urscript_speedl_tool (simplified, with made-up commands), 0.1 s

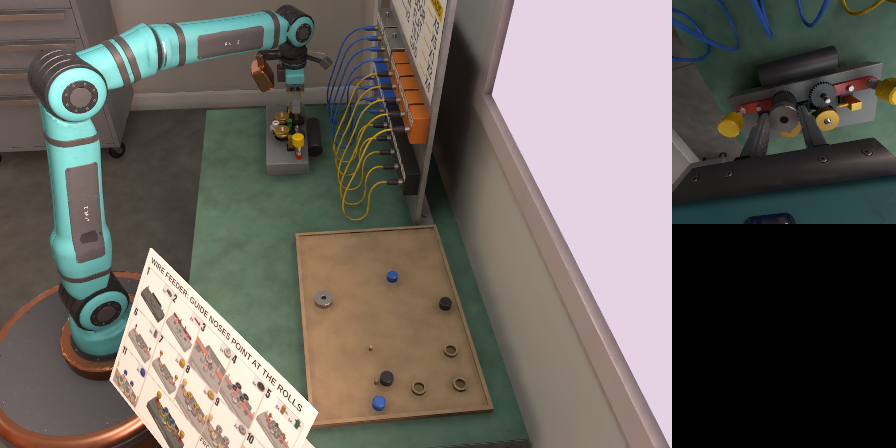R -92 906 1355, 0 100 0, 8 0 -100, 39. Base. Camera 1018, 1 71 70, 100 -2 0

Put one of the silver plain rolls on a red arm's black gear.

speedl(in_tool([0.001, 0.005, 0.040, 0.00, 0.00, 0.00]), a=5)
rq_move(188)
set_base([0.000, 0.000, 0.00])
